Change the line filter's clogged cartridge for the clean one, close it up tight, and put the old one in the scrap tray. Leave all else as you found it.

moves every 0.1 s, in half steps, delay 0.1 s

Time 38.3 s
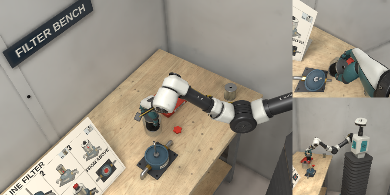C548 R470753444500600499446500584046t514516624i524575625m505579625r490543556l478541551e556742431

hold
B502499497
B508494485
B516486468
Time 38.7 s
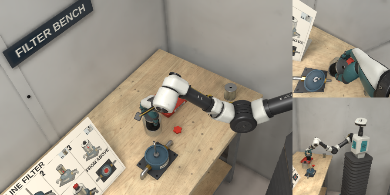C548 R471752448500600500447500585046t514516624i524575625m505579625r490543556l478541551e556742433

B523479453
B528475444
B529475444
Rt503536489i498484497 B525478451
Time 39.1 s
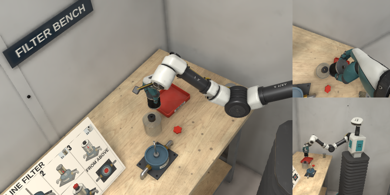C548 R473753485500600499462501592046t514516624i524575625m506579625r490543556l478541551e555742455

B518484465
B508493482
hold
hold
